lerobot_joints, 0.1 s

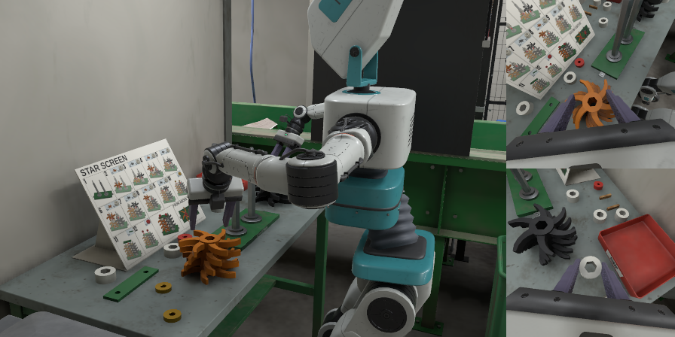R joints 87 84 -103 80 127 -59 -72, 477 -471 76, 34 46 -82, 80 -59 0, 50. L joints 77 92 -83 129 98 -52 -20, 397 266 140, 34 -46 -82, -80 -60 0, 76. Torso joints 333. Base. Camera -137 1348 630, 34 -90 -27, -93 -36 1
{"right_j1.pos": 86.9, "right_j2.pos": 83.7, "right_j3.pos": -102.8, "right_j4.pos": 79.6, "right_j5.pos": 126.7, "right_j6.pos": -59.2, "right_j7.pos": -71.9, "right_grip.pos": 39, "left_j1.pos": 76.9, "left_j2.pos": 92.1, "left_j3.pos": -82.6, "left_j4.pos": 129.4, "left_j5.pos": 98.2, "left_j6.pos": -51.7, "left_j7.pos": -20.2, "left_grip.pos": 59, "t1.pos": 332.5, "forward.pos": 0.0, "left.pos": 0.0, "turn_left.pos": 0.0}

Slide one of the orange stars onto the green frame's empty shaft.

{"right_j1.pos": 90.7, "right_j2.pos": 84.3, "right_j3.pos": -99.1, "right_j4.pos": 85.3, "right_j5.pos": 122.1, "right_j6.pos": -63.4, "right_j7.pos": -64.4, "right_grip.pos": 32, "left_j1.pos": 76.9, "left_j2.pos": 92.1, "left_j3.pos": -82.6, "left_j4.pos": 129.5, "left_j5.pos": 98.2, "left_j6.pos": -51.7, "left_j7.pos": -20.2, "left_grip.pos": 59, "t1.pos": 332.5, "forward.pos": 0.0, "left.pos": 0.0, "turn_left.pos": 0.0}
